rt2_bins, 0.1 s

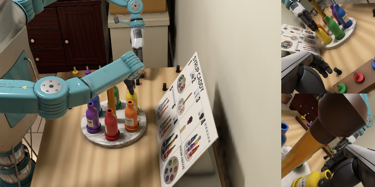R 476 180 138, 5 8 -100, -30 95 6, 13, tips 15 32 124, 23 59 126, 6 60 125. L 435 441 85, 0 0 -100, -37 93 0, 47, tips 15 -16 124, 24 -78 126, 6 -78 125. Base. Camera 789 -874 1026, -20 74 -64, 97 23 -4

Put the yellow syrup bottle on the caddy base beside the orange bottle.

0 128 128 128 128 128 128 254 127 120 130 129 132 130 128 131 130 128 128 128 128 128 128 129 128 128 128 128 128 128 128 128 128 128 128 128
